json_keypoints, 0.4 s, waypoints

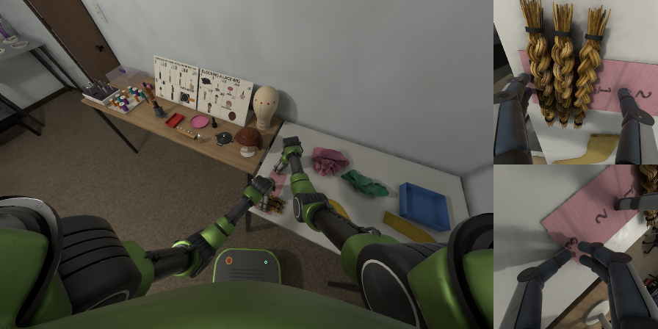R 614 -171 782, -24 34 -91, -54 73 42, 9, tips 0 -15 146, 12 12 146, -12 12 146. L 443 -101 780, -10 -12 -99, 91 -41 -5, 126, tips 0 74 146, 12 -74 146, -12 -74 147. Base. Camera 101 3 1645, 54 2 -84, 4 -100 0
{"right": {"points": [642.6, -212.0, 891.1, 621.9, -181.7, 775.9, 606.1, -160.4, 788.1], "thumb": [0.0, -14.6, 145.6], "index": [11.5, 11.6, 146.3], "middle": [-11.5, 11.7, 146.2]}, "left": {"points": [455.5, -87.3, 898.2, 509.9, -131.2, 776.3, 376.8, -71.2, 783.0], "thumb": [0.0, 74.4, 145.8], "index": [11.5, -74.1, 146.4], "middle": [-11.5, -74.1, 146.5]}, "base": [0.0, 0.0, 0.000]}

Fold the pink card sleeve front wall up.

{"right": {"points": [636.1, -209.6, 888.6, 613.7, -178.9, 773.9, 598.5, -158.2, 785.9], "thumb": [0.0, -12.7, 145.3], "index": [11.5, 11.6, 146.2], "middle": [-11.5, 12.2, 146.2]}, "left": {"points": [457.9, -88.0, 891.7, 508.8, -130.1, 767.7, 376.1, -70.2, 779.0], "thumb": [0.0, 75.3, 145.1], "index": [11.5, -73.6, 146.3], "middle": [-11.5, -74.3, 146.2]}, "base": [0.0, 0.2, 0.000]}
